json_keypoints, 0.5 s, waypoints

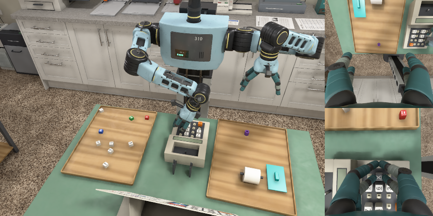R 396 -2 63, 2 -42 -91, -100 -3 0, 0, tips 19 -7 131, 19 7 130, -19 14 131, -19 -13 130. L 357 314 300, 0 0 -100, 0 -100 0, 112, tips 19 66 131, 19 -66 131, -19 -66 131, -19 66 131. Base. Camera 1225 159 909, -73 -20 -66, -24 97 -4
{"right": {"points": [394.3, 49.1, 171.6, 406.3, -1.6, 63.0, 386.4, -2.2, 62.9], "thumb": [18.6, -6.7, 130.7], "index": [18.6, 6.9, 130.5], "middle": [-18.6, 14.5, 131.1], "ring": [-18.6, -12.8, 130.1]}, "left": {"points": [357.0, 313.9, 420.2, 356.8, 247.8, 300.3, 356.8, 379.5, 300.0], "thumb": [18.6, 66.1, 131.0], "index": [18.6, -66.1, 131.0], "middle": [-18.6, -66.1, 131.0], "ring": [-18.6, 66.1, 131.0]}, "base": [0.0, 0.0, 0.000]}

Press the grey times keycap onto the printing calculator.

{"right": {"points": [394.9, 48.3, 177.5, 413.6, -2.1, 69.0, 380.1, -3.1, 68.8], "thumb": [18.6, -17.5, 131.4], "index": [18.6, 17.1, 131.5], "middle": [-18.6, 17.8, 131.5], "ring": [-18.6, -17.9, 131.1]}, "left": {"points": [357.1, 313.0, 420.2, 357.0, 247.0, 300.3, 357.0, 378.7, 300.2]}, "base": [0.1, 0.1, 0.000]}
